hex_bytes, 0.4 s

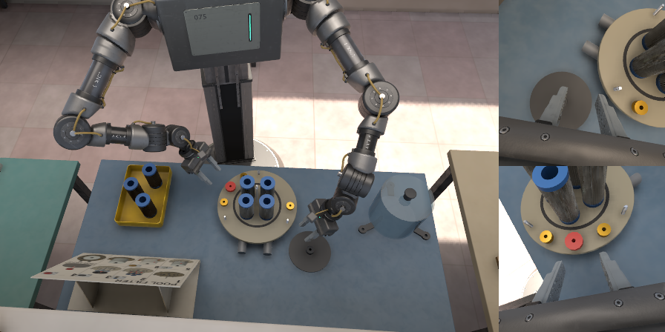R -159 1198 663, 51 82 -26, -46 0 -89, 54. L 161 1204 449, -48 86 -16, -27 3 96, 44. Base. Camera 1319, -2 86 50, 100 2 0

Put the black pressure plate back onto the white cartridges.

80080080080080080082B65768C8E28C2869625993800800800
